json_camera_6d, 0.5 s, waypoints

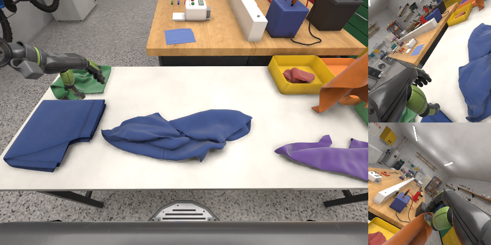R 628 -333 279, 0 -2 100, 0 -100 -2, 3, tips 15 40 123, 21 57 124, 4 59 125, -12 53 121, -27 55 109. L -294 -112 493, 6 51 86, -57 72 -39, 60, tips 15 -9 124, 21 -84 125, 4 -84 125, -13 -85 122, -27 -86 110. Base. Head 0 55. Camera 537, 0 -57 -82
{"right": {"position": [0.628, -0.333, 0.279], "rotation": [-1.000, -0.002, -0.003, 0.002, -1.000, -0.021], "gripper": 0.003, "thumb": [0.015, 0.040, 0.123], "index": [0.021, 0.057, 0.124], "middle": [0.004, 0.059, 0.125], "ring": [-0.012, 0.053, 0.121], "little": [-0.027, 0.055, 0.109]}, "left": {"position": [-0.294, -0.112, 0.493], "rotation": [0.821, 0.466, -0.329, -0.568, 0.725, -0.391], "gripper": 0.060, "thumb": [0.015, -0.009, 0.124], "index": [0.021, -0.084, 0.125], "middle": [0.004, -0.084, 0.125], "ring": [-0.013, -0.085, 0.122], "little": [-0.027, -0.086, 0.110]}, "base": [0.000, 0.000, 0.000], "head": [-0.001, 0.960]}

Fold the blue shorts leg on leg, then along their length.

{"right": {"position": [0.665, -0.323, 0.271], "rotation": [-1.000, -0.006, 0.005, 0.005, -1.000, -0.008], "gripper": 0.000, "thumb": [0.016, 0.046, 0.121], "index": [0.021, 0.053, 0.123], "middle": [0.004, 0.056, 0.124], "ring": [-0.012, 0.053, 0.121], "little": [-0.027, 0.055, 0.109]}, "left": {"position": [-0.294, -0.112, 0.492], "rotation": [0.821, 0.465, -0.330, -0.567, 0.726, -0.389], "gripper": 0.060, "thumb": [0.015, -0.009, 0.124], "index": [0.021, -0.084, 0.125], "middle": [0.004, -0.084, 0.125], "ring": [-0.013, -0.085, 0.122], "little": [-0.028, -0.087, 0.110]}, "base": [0.000, 0.000, 0.000], "head": [-0.001, 0.959]}
